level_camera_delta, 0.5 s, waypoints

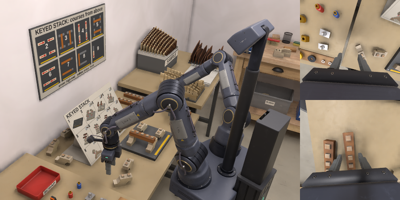R 223 1070 1609, 0 100 0, -97 0 22, 52. L -116 946 977, 0 100 0, 22 0 98, 50. Base. Camera 1105, 3 52 86, 100 -6 0

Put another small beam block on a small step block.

R500517500500500500500
